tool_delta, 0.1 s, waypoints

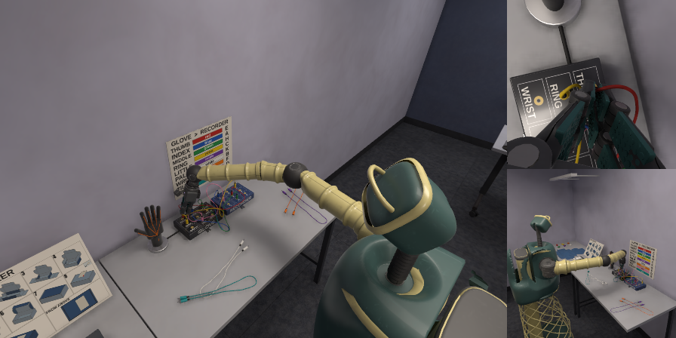R -323 1056 1114, -29 95 -9, -29 1 96, 5. Base. Camera 1152, 2 58 82, 100 -3 0

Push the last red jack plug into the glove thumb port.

R501500499500498501496 B500500500
